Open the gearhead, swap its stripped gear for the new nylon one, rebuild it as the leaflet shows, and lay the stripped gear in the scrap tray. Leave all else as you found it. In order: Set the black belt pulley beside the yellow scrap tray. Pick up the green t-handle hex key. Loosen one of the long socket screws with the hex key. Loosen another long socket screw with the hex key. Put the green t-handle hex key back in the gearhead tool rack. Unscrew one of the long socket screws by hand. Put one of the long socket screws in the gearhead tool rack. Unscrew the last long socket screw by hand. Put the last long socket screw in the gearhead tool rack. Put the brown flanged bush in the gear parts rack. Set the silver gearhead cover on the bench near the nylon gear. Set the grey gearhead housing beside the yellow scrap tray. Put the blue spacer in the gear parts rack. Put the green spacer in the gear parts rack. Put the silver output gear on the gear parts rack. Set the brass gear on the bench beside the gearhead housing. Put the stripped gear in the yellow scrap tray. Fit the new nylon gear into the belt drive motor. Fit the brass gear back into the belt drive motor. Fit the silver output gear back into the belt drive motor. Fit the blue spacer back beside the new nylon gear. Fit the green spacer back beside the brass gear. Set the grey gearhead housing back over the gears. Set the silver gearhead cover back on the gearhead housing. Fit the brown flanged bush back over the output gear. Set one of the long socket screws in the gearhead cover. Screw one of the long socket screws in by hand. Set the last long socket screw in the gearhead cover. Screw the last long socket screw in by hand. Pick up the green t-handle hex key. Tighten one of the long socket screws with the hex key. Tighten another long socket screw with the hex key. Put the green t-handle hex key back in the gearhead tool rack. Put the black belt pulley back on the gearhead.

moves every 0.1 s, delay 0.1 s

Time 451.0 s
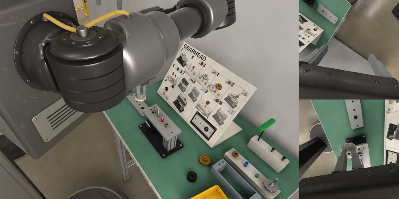C543 R494641404500600501586500550014e542547383 L458579481500600500417500556110e399505466

R528488477499498500500
R528492474
R526497474
R520502479
R513506486
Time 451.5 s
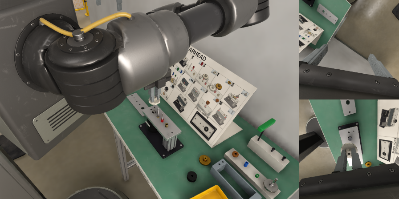C543 R507636393500600500585500552014e554539369 L458579481500600500417500556110e399505466

R506509493
R501510497
R500509500
R501506501
R501504501
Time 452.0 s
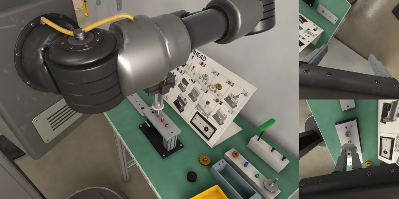C543 R510640390500600500585500552014e557543365 L458579481500600500417500556110e399505466

R500504500
hold
R500501500
hold
hold
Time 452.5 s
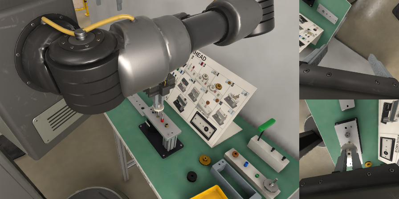C543 R510642390500600500585500552014e557544365 L458579481500600500417500556110e399505466

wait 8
R500500500
R500501501
R500502501
R500502501
R500501501
